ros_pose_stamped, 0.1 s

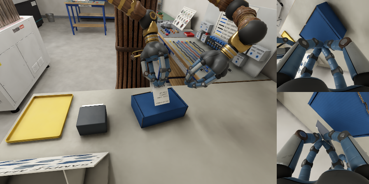R 732 42 200, 62 16 -77, -25 97 0, 5, tips 0 -14 176, 16 1 177, 0 10 174, -11 -1 174. L 729 192 189, -7 -53 -85, -26 83 -50, 11, tips 0 17 177, 14 2 176, 5 -13 177, -7 1 176. Base. Camera 1204 -123 549, -76 12 -64, 10 99 6
right_pose: {position: {x: 0.7323, y: 0.0416, z: 0.1998}, orientation: {x: -0.116, y: 0.933, z: 0.043, w: 0.339}}
right_gripper: {position: 0.0045}
right_thumb: {thumb_x: 0.0000, thumb_y: -0.0138, thumb_z: 0.1759}
right_index: {index_x: 0.0156, index_y: 0.0010, index_z: 0.1771}
right_middle: {middle_x: -0.0003, middle_y: 0.0103, middle_z: 0.1741}
right_ring: {ring_x: -0.0109, ring_y: -0.0012, ring_z: 0.1743}
left_pose: {position: {x: 0.7294, y: 0.1921, z: 0.1893}, orientation: {x: 0.119, y: -0.953, z: 0.269, w: 0.070}}
left_gripper: {position: 0.0108}
left_thumb: {thumb_x: 0.0000, thumb_y: 0.0174, thumb_z: 0.1774}
left_index: {index_x: 0.0138, index_y: 0.0024, index_z: 0.1762}
left_middle: {middle_x: 0.0049, middle_y: -0.0130, middle_z: 0.1769}
left_ring: {ring_x: -0.0069, ring_y: 0.0007, ring_z: 0.1763}
base: {forward: 0.0000, left: 0.0000, turn_left: 0.000}

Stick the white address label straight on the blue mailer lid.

right_pose: {position: {x: 0.7318, y: 0.0414, z: 0.1979}, orientation: {x: -0.116, y: 0.933, z: 0.043, w: 0.339}}
right_gripper: {position: 0.0000}
right_thumb: {thumb_x: 0.0000, thumb_y: -0.0111, thumb_z: 0.1747}
right_index: {index_x: 0.0069, index_y: -0.0002, index_z: 0.1717}
right_middle: {middle_x: -0.0002, middle_y: 0.0064, middle_z: 0.1721}
right_ring: {ring_x: -0.0069, ring_y: -0.0002, ring_z: 0.1722}
left_pose: {position: {x: 0.7294, y: 0.1924, z: 0.1892}, orientation: {x: 0.119, y: -0.953, z: 0.268, w: 0.070}}
left_gripper: {position: 0.0053}
left_thumb: {thumb_x: 0.0000, thumb_y: 0.0138, thumb_z: 0.1758}
left_index: {index_x: 0.0092, index_y: 0.0014, index_z: 0.1742}
left_middle: {middle_x: 0.0049, middle_y: -0.0069, middle_z: 0.1739}
left_ring: {ring_x: -0.0029, ring_y: 0.0007, ring_z: 0.1737}
